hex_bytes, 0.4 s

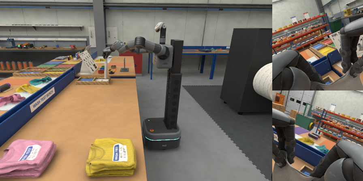R -340 299 1970, -21 89 -40, -93 -30 -19, 0, tips 16 38 123, 24 50 125, 6 52 126, -13 47 121. L -336 299 1888, -24 89 38, 95 31 -11, 0, tips 16 -40 125, 24 -55 126, 6 -54 126, -13 -48 121. Base. Camera 606, 0 35 94, 100 -1 0

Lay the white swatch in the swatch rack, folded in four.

7B97D48BB7C67FF7E7FF48008008008008008008008008008008008007C382F8C48507FF80AFFF800800800800800800800800800800800800800800800
